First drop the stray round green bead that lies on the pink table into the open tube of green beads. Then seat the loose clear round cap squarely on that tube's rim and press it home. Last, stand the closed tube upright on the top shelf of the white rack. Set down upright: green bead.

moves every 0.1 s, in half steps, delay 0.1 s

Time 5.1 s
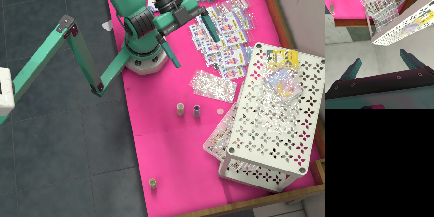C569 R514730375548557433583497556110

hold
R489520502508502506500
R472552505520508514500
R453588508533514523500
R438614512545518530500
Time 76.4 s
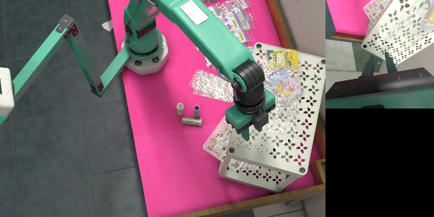C569 R547748328517596476582500558029

hold
hold
hold
hold
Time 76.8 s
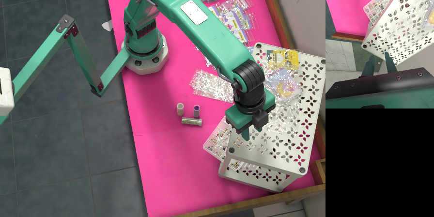C569 R547748328517596476582500558029

hold
hold
hold
hold
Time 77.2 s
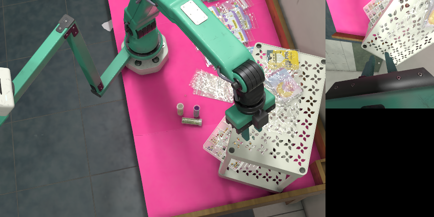C569 R547748328517596476582500558029

hold
hold
hold
hold
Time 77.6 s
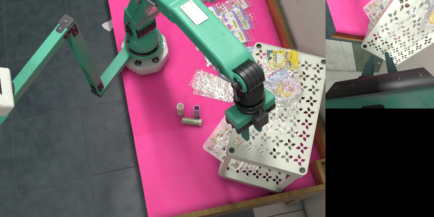C569 R547748328517596476582500558029

hold
hold
hold
hold
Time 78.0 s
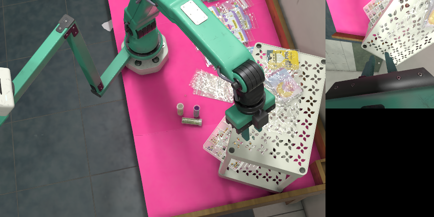C569 R547748328517596476582500558029

hold
hold
hold
hold
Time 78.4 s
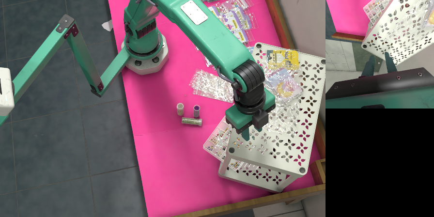C569 R547748328517596476582500558029

hold
hold
hold
hold
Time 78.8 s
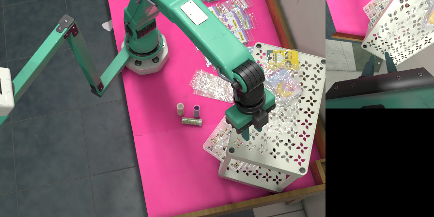C569 R547748328517596476582500558029

hold
hold
hold
hold
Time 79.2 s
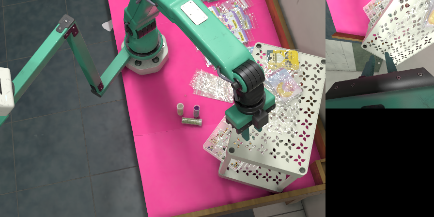C569 R547748328517596476582500558029

hold
hold
hold
hold
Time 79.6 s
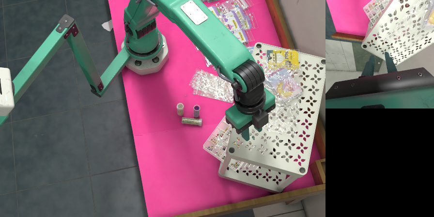C569 R547748328517596476582500558029

hold
hold
hold
hold
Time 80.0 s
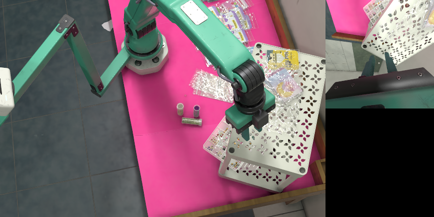C569 R547748328517596476582500558029

hold
hold
hold
hold
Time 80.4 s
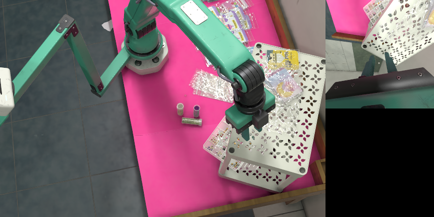C569 R547748328517596476582500558029

hold
hold
hold
hold
